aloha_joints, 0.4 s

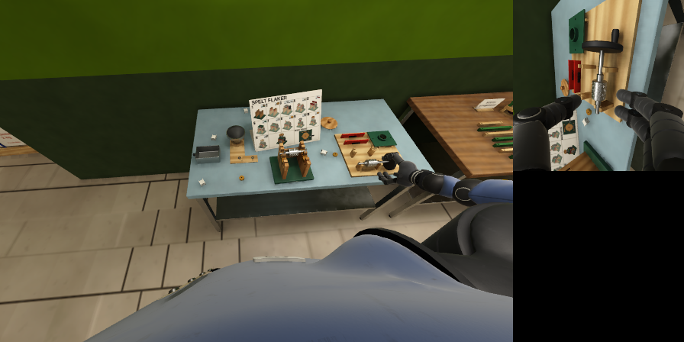R joints 78 101 -132 110 12 -16 -96, 512 -751 118, 74 -9 -67, -66 7 -74, 57, tips 0 -41 176, 15 39 178, -15 39 178. Torso joints 932. Base. Camera 120 -26 900, 53 -10 -84, -20 -98 -1
[1.361, 1.760, -2.303, 1.926, 0.216, -0.275, -1.670, 0.38, 0.000, -0.041, 0.176, 0.015, 0.039, 0.178, -0.015, 0.039, 0.178, 0.932, 0.000, 0.000, 0.000]

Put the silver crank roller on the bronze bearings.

[1.357, 1.728, -2.315, 1.904, 0.235, -0.283, -1.655, 0.38, 0.000, -0.041, 0.176, 0.015, 0.039, 0.178, -0.015, 0.038, 0.178, 0.932, 0.000, 0.000, 0.000]
